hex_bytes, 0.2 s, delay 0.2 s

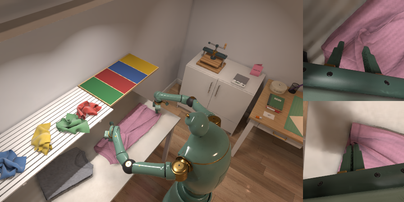R 165 1494 1365, 0 100 0, 0 0 -100, 2. L -227 1437 997, -29 90 31, 96 29 7, 41. Base. Camera 2302, 5 70 71, 100 -8 0

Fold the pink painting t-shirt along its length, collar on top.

800800800800800800FFF8067FB8217EC7F19ABA0E800800800
